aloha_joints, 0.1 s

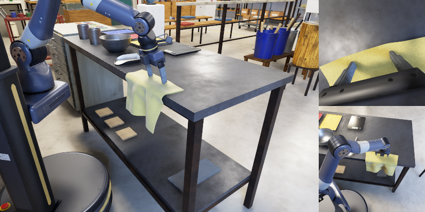R joints 94 43 70 13 58 -55, 64 -563 898, 18 -19 -97, -70 -71 0, 90. Torso joints 426. Camera -834 -723 1234, 88 14 -46, 16 -99 0
[1.641, 0.742, 1.220, 0.233, 1.015, -0.968, 0.82, 0.426]

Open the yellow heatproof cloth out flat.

[1.588, 0.808, 1.111, 0.219, 1.043, -0.902, 0.82, 0.426]
